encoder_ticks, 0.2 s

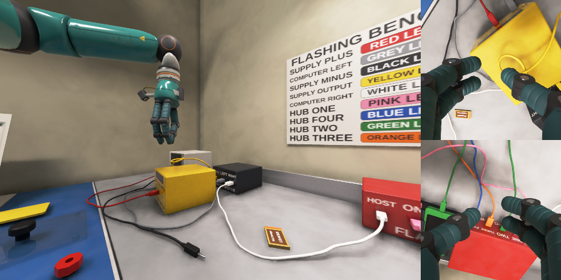R joints 119 75 -68 111 111 -100 -36, 447 -194 213, 0 0 -100, -21 98 0, 21, tips 0 -19 146, 12 19 147, -12 19 147. L joints 149 103 -112 115 -70 92 66, 411 368 193, 0 1 -100, 88 47 0, 20, tips 0 19 145, 12 -18 147, -12 -18 146. Torso joints 406. Base. Head 36 0. Camera 172 53 187, 81 59 0, 59 -81 0
3400,2896,1276,3310,3306,912,1635,21,0,-19,146,12,19,147,-12,19,147,3739,3224,773,3360,1256,3095,2795,20,0,19,145,12,-18,147,-12,-18,146,406,0,0,2048,2458,2048

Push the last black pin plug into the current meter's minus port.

3401,2896,1276,3310,3307,912,1635,21,0,-19,146,12,18,147,-12,18,147,3734,3217,796,3445,1273,3076,2783,20,0,19,145,12,-18,147,-12,-18,146,406,0,0,2048,2457,2048
